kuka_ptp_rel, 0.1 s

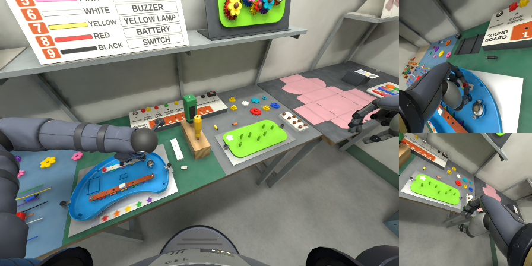R joints 121 104 -85 128 93 -87 19, 360 -419 265, 0 0 -100, 100 10 0, 19, tips 15 29 124, 24 64 125, 6 63 125, -10 40 66, -21 39 60. L joints 89 46 -108 129 58 -112 151, 418 254 44, 2 6 -100, -37 -93 -6, 2, tips 18 -34 106, 18 -58 108, 7 -43 67, -10 -42 59, -22 -41 54. Torso joints 602. Base. Head 0 49. Camera 128 0 531, 66 0 -75, 0 -100 0

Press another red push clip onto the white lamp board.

R: GRIP(18.5)
L: PTP_REL {A1 -0.02, A2 0.00, A3 0.07, A4 0.00, A5 0.02, A6 -0.05, A7 -0.03}
L: GRIP(0.1)
L: SET_thumb({thumb_x -0.1, thumb_y 1.0, thumb_z 0.0})
L: SET_little({little_x -0.4, little_y 0.0, little_z 1.0})
